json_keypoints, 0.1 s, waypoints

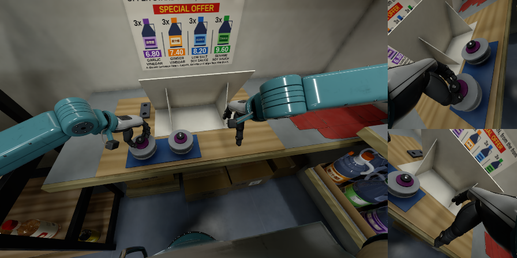R 416 -191 173, 0 0 -100, 100 -1 0, 96, tips 15 -12 123, 24 105 125, 6 106 125. L 472 133 108, -1 0 -100, -78 62 1, 38, tips 15 -20 124, 24 -73 125, 6 -73 125. Base. Camera 130 -12 526, 65 -11 -75, -16 -99 0
{"right": {"points": [416.1, -191.0, 293.4, 358.3, -190.6, 173.3, 474.3, -191.6, 173.5], "thumb": [14.7, -11.7, 123.0], "index": [23.7, 104.7, 124.7], "middle": [6.0, 106.4, 124.9]}, "left": {"points": [472.5, 133.0, 227.6, 449.0, 151.0, 107.8, 494.1, 115.0, 107.4], "thumb": [15.2, -20.2, 124.3], "index": [24.3, -73.1, 125.2], "middle": [5.9, -72.6, 125.1]}, "base": [0.0, 0.0, 0.000]}

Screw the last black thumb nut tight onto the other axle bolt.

{"right": {"points": [416.3, -190.9, 292.6, 358.5, -190.3, 172.6, 474.5, -191.9, 172.7], "thumb": [14.7, -12.1, 123.5], "index": [23.8, 105.1, 124.3], "middle": [6.9, 105.7, 125.7]}, "left": {"points": [473.9, 133.0, 228.6, 444.7, 138.4, 108.7, 501.4, 126.7, 108.4], "thumb": [14.8, -20.1, 124.3], "index": [24.3, -73.2, 125.2], "middle": [5.9, -72.7, 125.0]}, "base": [0.1, 0.0, 0.000]}
